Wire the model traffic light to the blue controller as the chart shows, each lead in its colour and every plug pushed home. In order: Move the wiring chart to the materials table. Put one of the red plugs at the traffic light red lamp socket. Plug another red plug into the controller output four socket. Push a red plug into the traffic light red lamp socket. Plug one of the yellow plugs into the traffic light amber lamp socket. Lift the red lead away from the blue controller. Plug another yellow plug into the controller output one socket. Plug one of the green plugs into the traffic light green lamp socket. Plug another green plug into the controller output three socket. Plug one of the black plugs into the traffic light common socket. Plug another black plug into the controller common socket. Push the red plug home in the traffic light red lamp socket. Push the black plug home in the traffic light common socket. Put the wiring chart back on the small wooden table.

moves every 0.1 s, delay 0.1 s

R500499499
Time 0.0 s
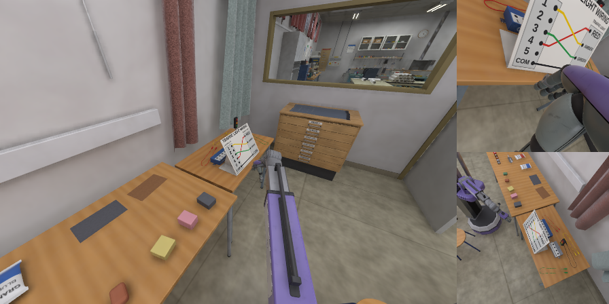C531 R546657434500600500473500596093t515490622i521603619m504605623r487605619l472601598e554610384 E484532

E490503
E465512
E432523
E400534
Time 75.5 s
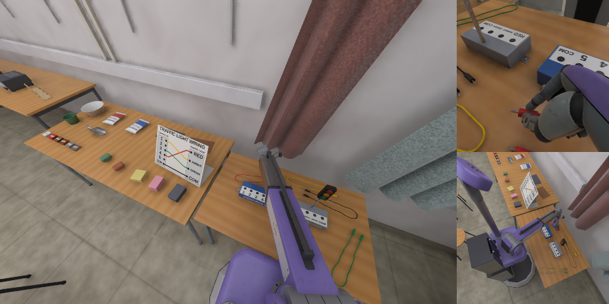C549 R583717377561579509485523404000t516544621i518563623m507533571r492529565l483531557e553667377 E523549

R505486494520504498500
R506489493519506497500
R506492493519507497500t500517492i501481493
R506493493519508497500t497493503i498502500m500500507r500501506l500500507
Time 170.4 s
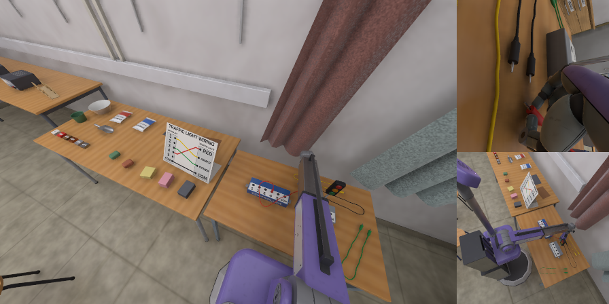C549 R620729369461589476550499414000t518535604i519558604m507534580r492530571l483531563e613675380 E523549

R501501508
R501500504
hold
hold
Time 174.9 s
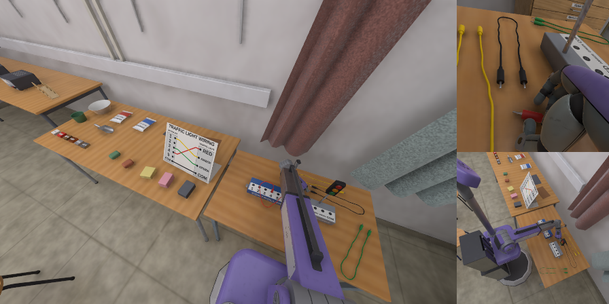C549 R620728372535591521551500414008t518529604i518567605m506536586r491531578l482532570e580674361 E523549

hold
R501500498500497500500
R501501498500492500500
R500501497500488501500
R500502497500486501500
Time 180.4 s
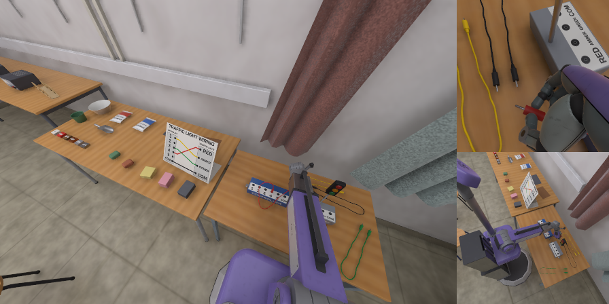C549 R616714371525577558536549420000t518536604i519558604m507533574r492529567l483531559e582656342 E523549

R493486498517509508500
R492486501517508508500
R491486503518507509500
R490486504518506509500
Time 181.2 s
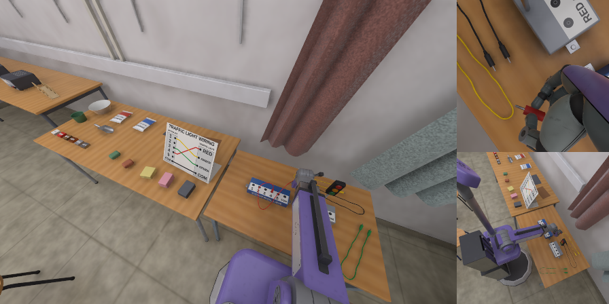C549 R609704374524549584507585448000t518536604i519558604m507533574r492529567l483531559e583648326 E523549

R497503502517507509500
R499507502517508509500
R500510501517509508500
R502512498517509507500
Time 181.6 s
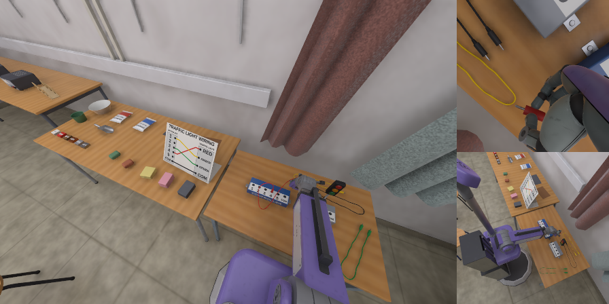C549 R608704376528532590492595469000t518536604i519558604m507533573r492529566l483531559e584652319 E523549

R503512495515511508500
R505511493513512509500
R507509492509512512500
R508508491506511515500
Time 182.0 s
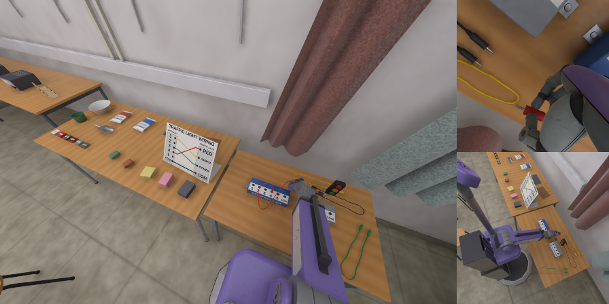C549 R610708374539518590478597490000t518536604i519558604m507533573r492529566l483531559e584660313 E523549

R508507490504510517500
R509508489502510518500
R508508488501509518500
R508506487501508519500
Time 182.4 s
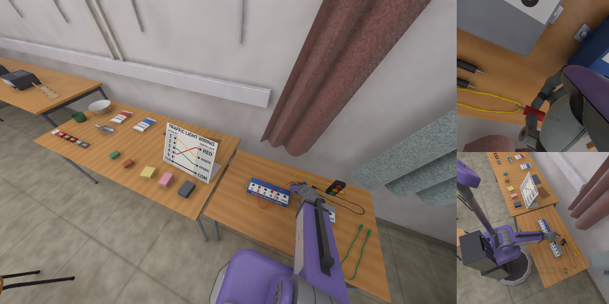C549 R614713373546523586456590499000t518536604i519558604m507533573r492529566l483531559e589663313 E523549

R506504486502506519500
R505502486503503519500
R500498487503496516500
R495493488504489513500
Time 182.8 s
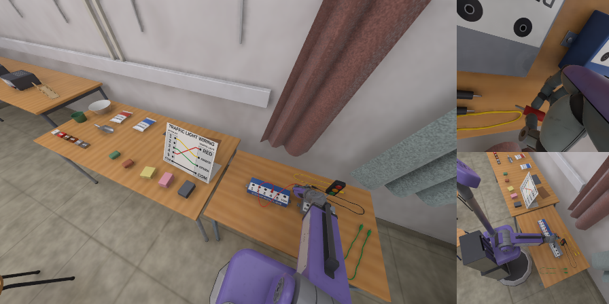C549 R615714365546533583435576506000t518536604i519558604m507533573r492529566l483531559e595662306 E523549

R491488490506486512500
R488486490507487513500
R486486490506489516500
R485486490505491518500
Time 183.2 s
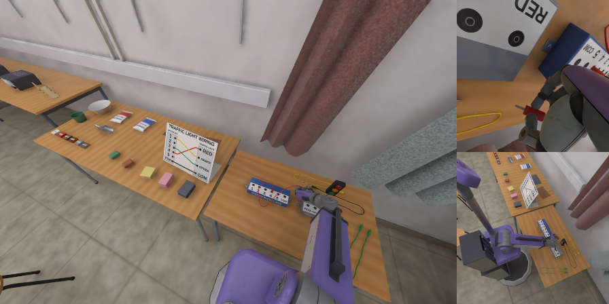C549 R611711364525532591423564498000t518536604i519558604m507533573r492529566l483531559e603663304 E523549

R489486489504495519500
R493487488504498520500
R498491486503502520500
R502496484502504520500
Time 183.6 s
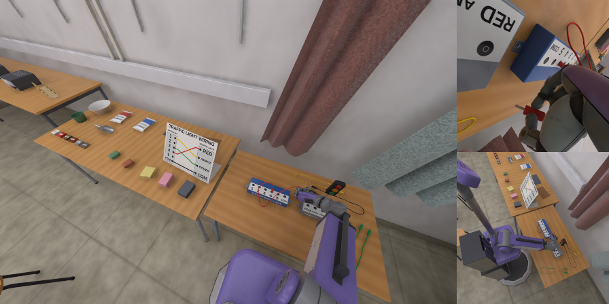C549 R607706360511532594409542497000t518536604i519558604m507533573r492529566l483531559e609663299 E523549

R507499480501505519500
R512501476500506520500
R518503473499506520500
R521506472498505519500
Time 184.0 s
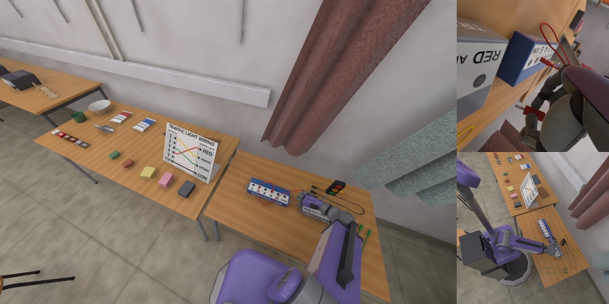C549 R610705352510534594402517504000t518536604i519558604m507533573r492529566l483531559e614667292 E523549

R520507476499504516500
R516507482499502512500
R510505490499501507500
hold
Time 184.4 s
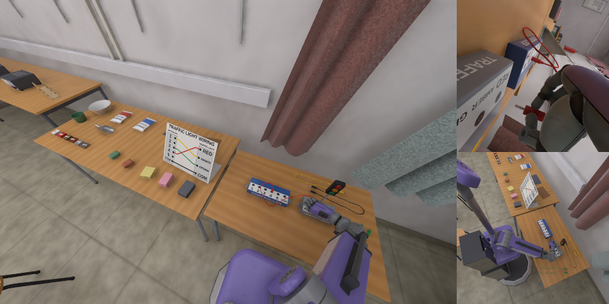C549 R617708343507537593400497509000t518536604i519558604m507533573r492529566l483531559e623673285 E523549

hold
hold
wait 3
R500499501
hold
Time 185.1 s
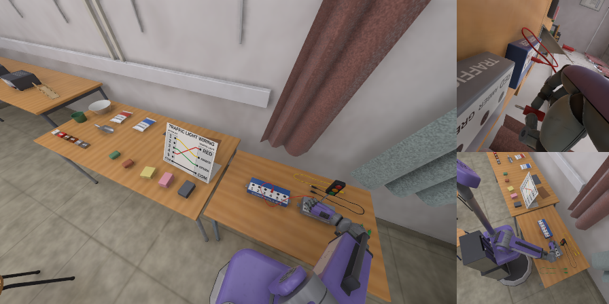C549 R617708343507538592400496509000t518536604i519558604m507533573r492529566l483531559e624674284 E523549

hold
hold
R500501499
R499502499
R499503498500500499500
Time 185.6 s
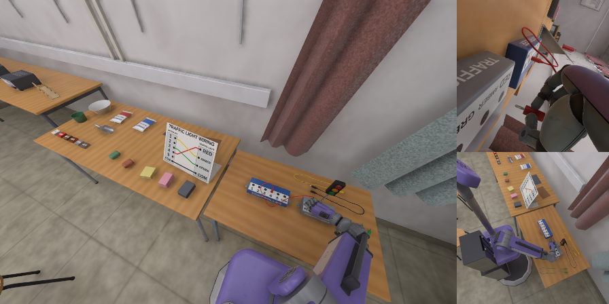C549 R617709343507538592400496509000t518536604i519558604m507533573r492529566l483531559e624674284 E523549

R499504498
R499505497500500499500
R499506497
R499506498
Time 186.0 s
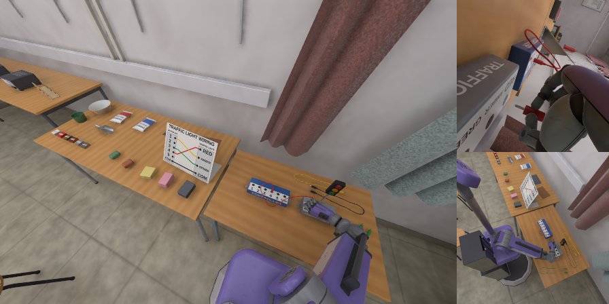C549 R617710342507537592400497509000t518536604i519558604m507533573r492529566l483531559e624675284 E523549

R499506499
R500505499
R500503499
hold
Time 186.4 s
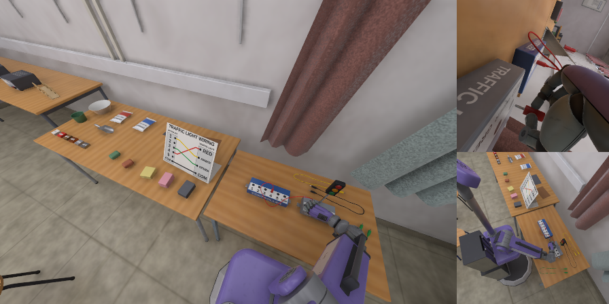C549 R617713342507538592400497509000t518536604i519558604m507533573r492529566l483531559e623677283 E523549

hold
hold
R500500500
hold
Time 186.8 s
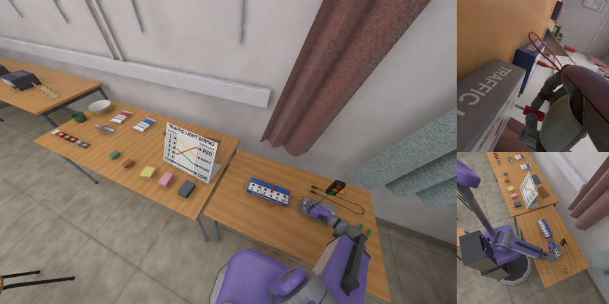C549 R617713342507538592400497509000t518536604i519558604m507533573r492529566l483531559e623677283 E523549

hold
R501500499
R501501499
hold
R500501500
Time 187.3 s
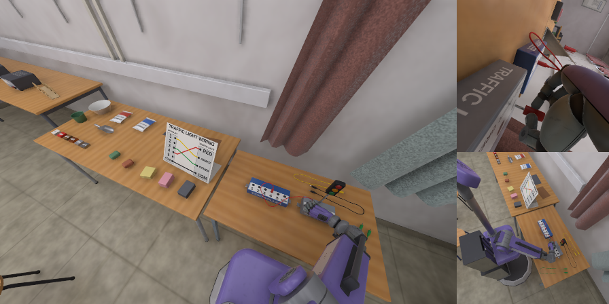C549 R617713342507538592400497509000t518536604i519558604m507533573r492529566l483531559e624678283 E523549

R500501500
hold
R500501500
hold
R500501500
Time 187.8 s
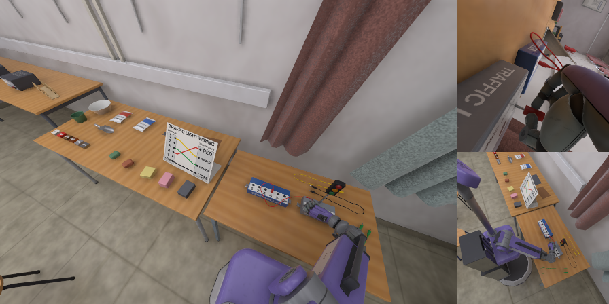C549 R617714342507538592400497509000t518536604i519558604m507533573r492529566l483531559e624678283 E523549

R500501499
R500502499
hold
R500501500
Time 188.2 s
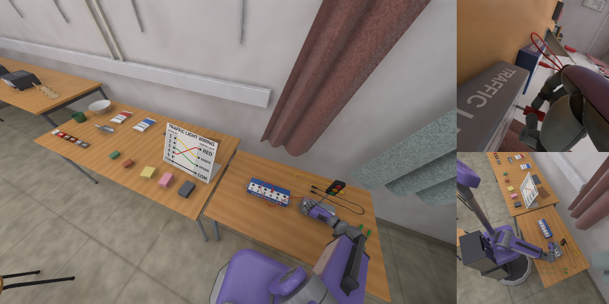C549 R617714342507538592400497509000t518536604i519558604m507533573r492529566l483531559e624679283 E523549

hold
R500501500
hold
R500500500
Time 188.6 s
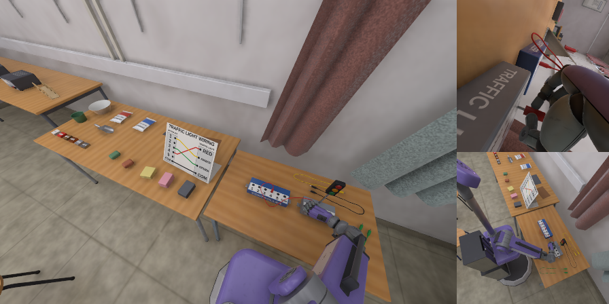C549 R617715342507538592400497509000t518536604i519558604m507533573r492529566l483531559e624679283 E523549

R500499500
hold
hold
hold
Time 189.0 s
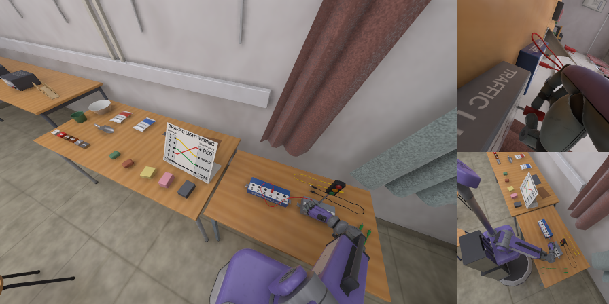C549 R617715342507538592400497509000t518536604i519558604m507533573r492529566l483531559e624679283 E523549

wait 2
R500500500t500505497i501493496m500500498r499500497l501500500
R500501500l500500499
R500502499m500500498
R500503499m500500498
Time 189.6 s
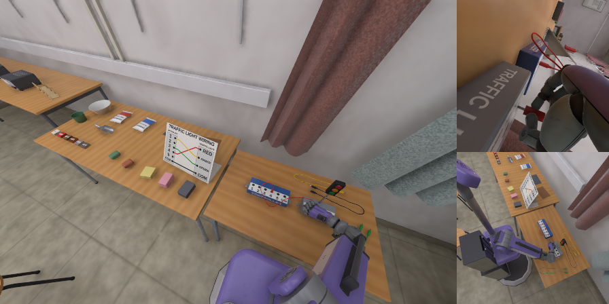C549 R617715342507538592400497509000t518536604i519557604m507533572r492529565l483531558e624679283 E523549

R500503500
R500504500
R501503500
R501503500
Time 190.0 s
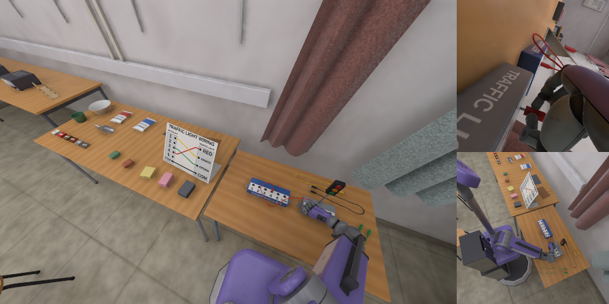C549 R617716342507538592400497509000t517536604i519557604m507533570r492529565l483531557e624680283 E523549

R501503500500500499500
hold
hold
Rt502505497i501494497r500500498
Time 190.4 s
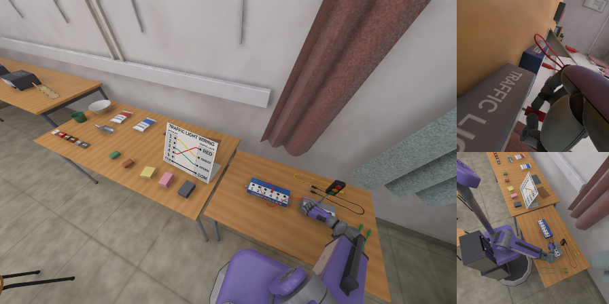C549 R617717342507538592400498509000t517537604i519557604m507533570r492529565l483531557e624681284 E523549

Rt501502499i501497499r500500499
R500500501t500499500i500501500r500500501
Rr500500501
R500499501t500499500r499500500
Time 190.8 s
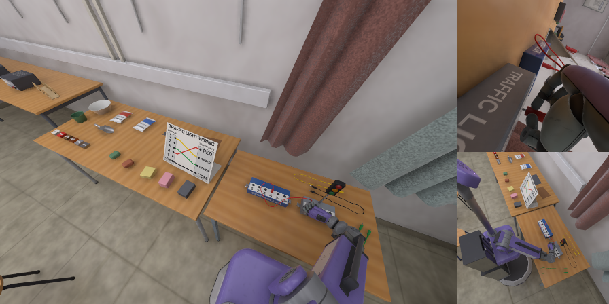C549 R617717342507538592400498509000t517536604i519558604m507533570r492529565l483531557e624680284 E523549

R501497501t500499500i500501500r500500499
R501494502t500498500i499502500
R500492503t500494500i499506501m500500502r500500501l500500501
R500492503t500493501i498508501m500500506r500501506l500501505
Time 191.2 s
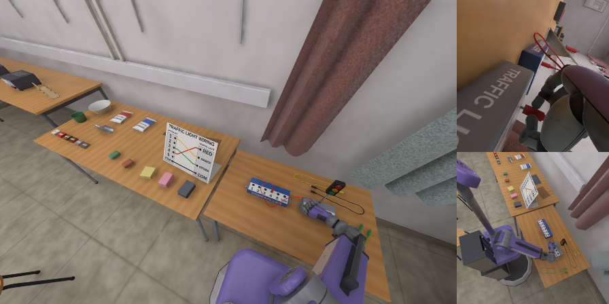C549 R617715342507538592400498509000t517534604i519560604m507533570r492528565l483531557e624680284 E523549

Rt501496500i499507501m500500509l500500505
Ri500503501m500502508l500501509
Ri500499500m500501505r499502507
Rm500501503r500501503l500501504
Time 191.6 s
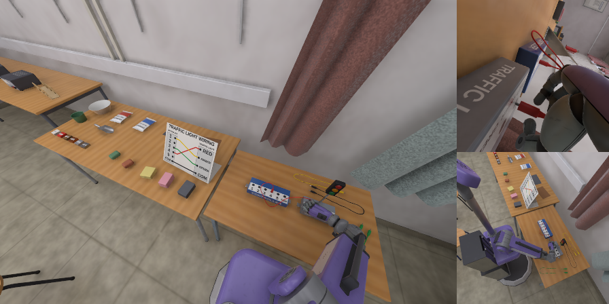C549 R617714343508538592400498509006t518529604i518567605m507533579r492530572l482531564e624678284 E523549

Ri500499500m500501503r500501503l500501502
Rt499504500i500497500m499503507r500501503l500501504
Rt500505499i501495499
Rt500504500
Rt500503500i501495499
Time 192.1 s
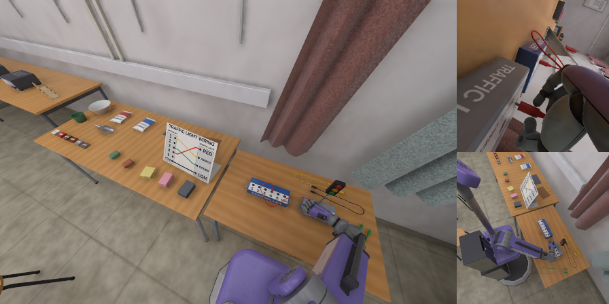C549 R617714343508538592400498509003t517532604i518564605m506536585r492531578l482532569e624678284 E523549

Ri501495499l500500501
Rt500502500
Rt500499500i500499500
Rt501503497i501495497m501499498r500499498l501500499
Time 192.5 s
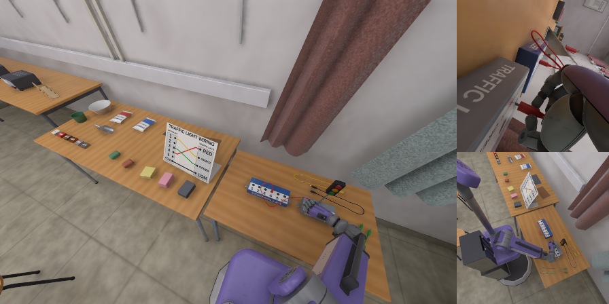C549 R617714343507538592400498509000t517534605i519559604m506536587r491532578l482532570e624678284 E523549

Rt501509494i501490494m501498496r500499496l501499496
Rt501513492i502487491l502499496
Rm500498496r500499496l502499496
Rt501514493i503487491m500498496r500499496l502500496
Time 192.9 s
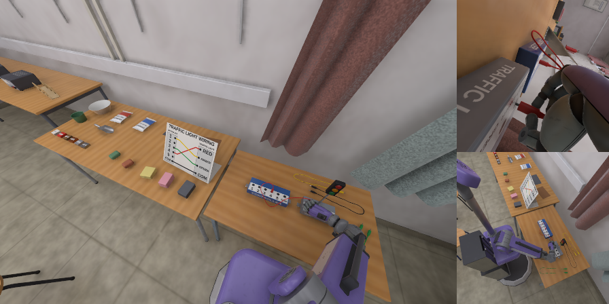C549 R617714343508538592400498509000t518536603i519558603m507535584r492531576l483531567e624678284 E523549

Ri501486491m500498496r500499496l501499496
Rm500499496r500499496l501499496
Rm500499496r500499496l500499496
Rm500499496r500499496
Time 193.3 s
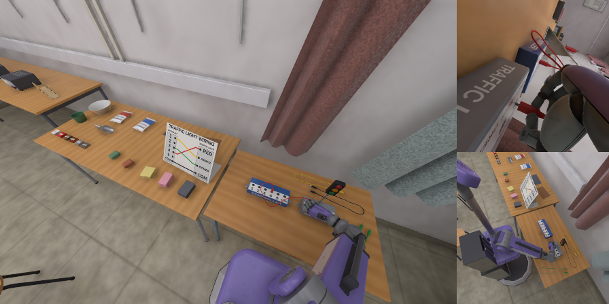C549 R617714343508538592400498509000t518536604i519558603m507533579r492530572l484530562e624678284 E523549

R500500500m500499496r500499496l500500498
R500501500m500499496r500499496l500501498
R500502500
Rm500500497r500500496l500501499
R500502500
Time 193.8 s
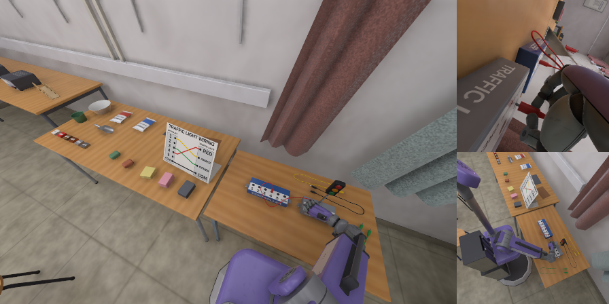C549 R617714343507538592400498509000t517537604i519558603m507531573r492528567l483531558e624678284 E523549

R501503500
R501504501m500501498r500501497
hold
R500504501
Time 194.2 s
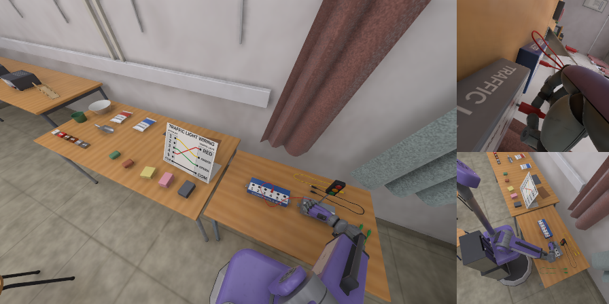C549 R617714343507538592400498509000t517537604i519558603m507532571r492528565l483531557e624679285 E523549

hold
R501505501
R501505501
R501505500
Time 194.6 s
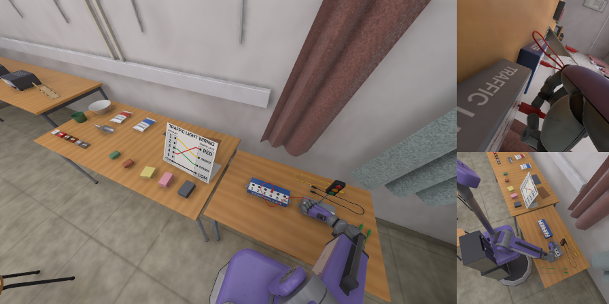C549 R617715343507538592400498509000t516537604i519558603m507533570r492529564l483531557e624679285 E523549

R500504500
hold
hold
R501502501
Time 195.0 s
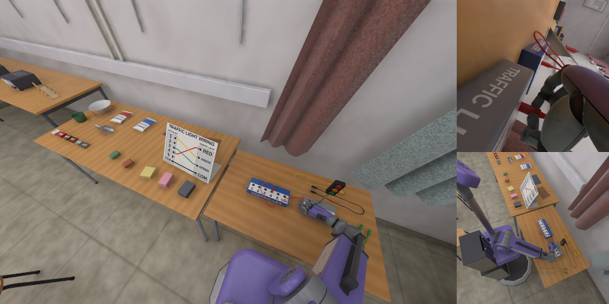C549 R617716343507538592400498509000t516537604i519558603m507533570r492529564l483531557e624680285 E523549

R501501501
R501500501
R500500501
R500499501
R500498500
hold
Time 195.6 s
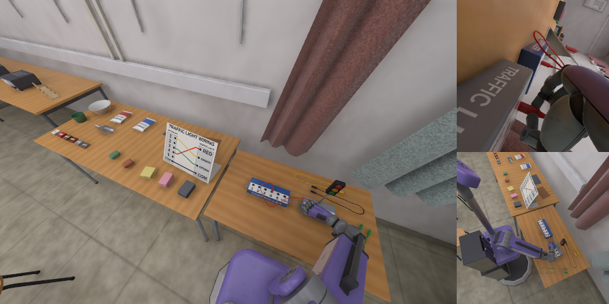C549 R617715343507538592400498509000t517537604i519558603m507533570r492529564l483531557e624679285 E523549

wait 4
R500498500
R500497500
hold
hold
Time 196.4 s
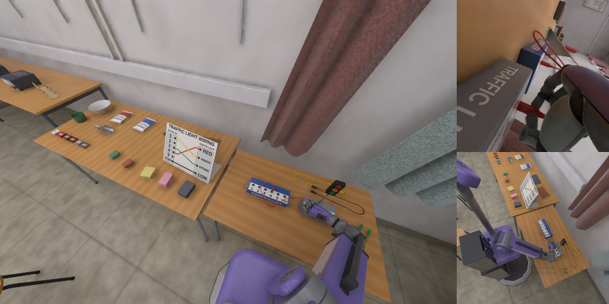C549 R617715343508537592400498509000t518537604i520558603m507533570r492529564l483531557e623679284 E523549

hold
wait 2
Rt501507496i501493496r500500499
Rt499500500i500501500r500500501l501500500
Rt500499500r499500500l500500499
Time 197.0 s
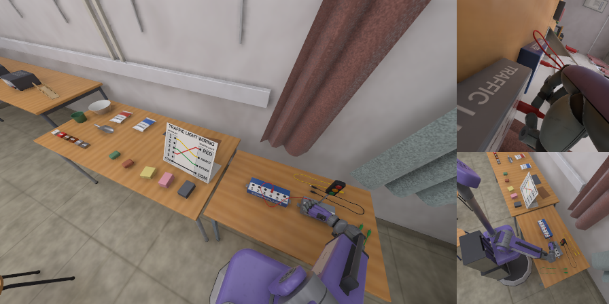C549 R616713340509537592401498510000t519536604i519558604m507533570r492529564l483531557e622678281 E523549

Rr500500499l499500500
R500499500t500499500i500500499r500500499l500500501
Rt500498500i500501500l500500501
Rt499495501i499504501m500500501r500500501
Rt498491499i499508501m500501508r499501507l500500506
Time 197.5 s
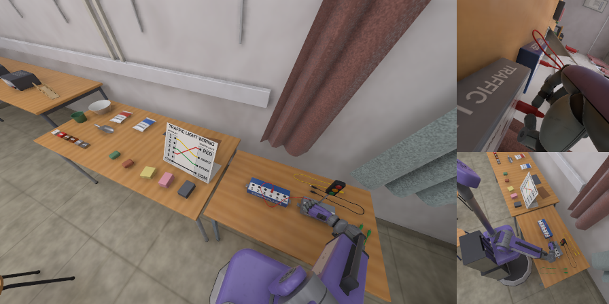C549 R617714343507537592400498509000t519534605i519560604m507533570r492529564l482531557e624679284 E523549

Rt499494499i498507501m500502509r499501506l500500509
Rt500498499i499504500m500502509
Rt500501500m499503508r500500506l500501507
Rm500501503r500500505l500502504
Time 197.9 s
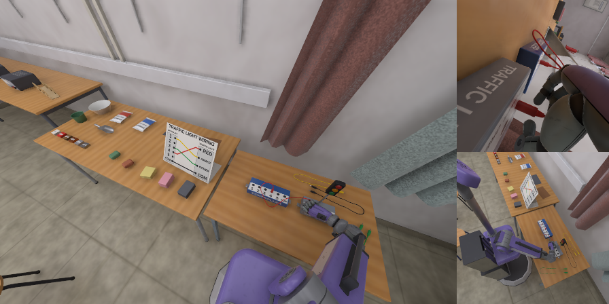C549 R617714343507538592400498509009t518527604i518568605m507534578r492530571l482531564e624679284 E523549

R500499497i500499500m500501503r500500504l500502504
R499499492m500501503r500501503
R499496486
R498491483l500500501
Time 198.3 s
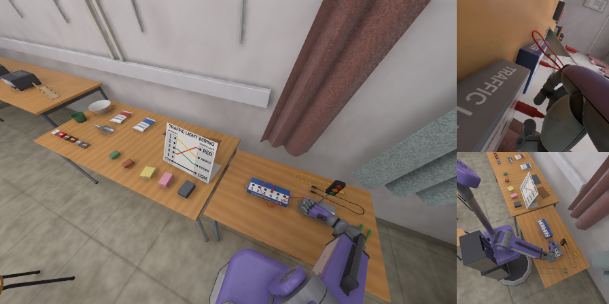C549 R617714342508538592400498509008t518528604i518567605m507535583r492530576l482533568e623678283 E523549

R498484482m500500502r500501501l500500502
R499477485m500500502
R500478490
R500487495
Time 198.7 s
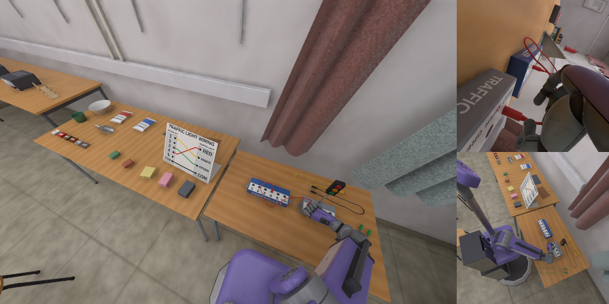C549 R616709336508538592400498509008t517528604i518567605m506536586r492531578l482533570e622673278 E523549

hold
hold
hold
R504498496498498498500
R508496491496496495500
